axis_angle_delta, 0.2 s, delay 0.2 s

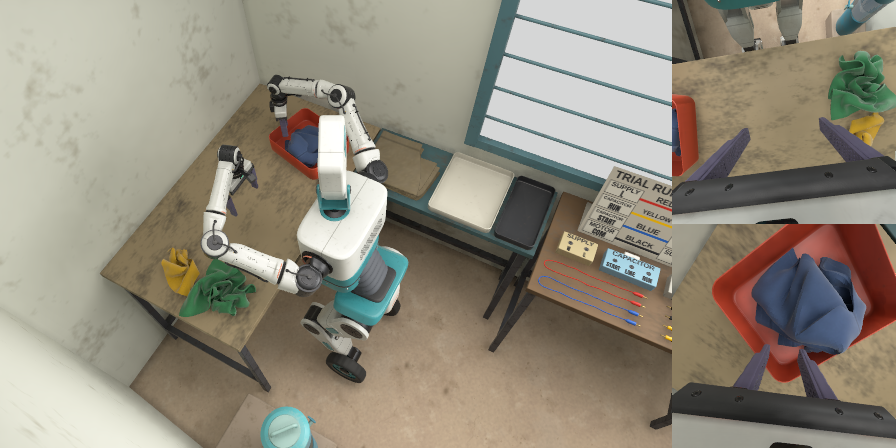R 564 -419 913, 0 0 -100, -55 84 0, 52. L 439 39 1050, 0 0 -100, 0 100 0, 128. Base. Camera -423 773 2596, 28 -44 -85, -88 -48 -4

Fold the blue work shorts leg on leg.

right position: 0.1 0.2 -5.1; rotation: -0.07 -0.62 0.78 0.3
left position: 0.0 0.0 0.0
base: 0.0 0.0 0.0
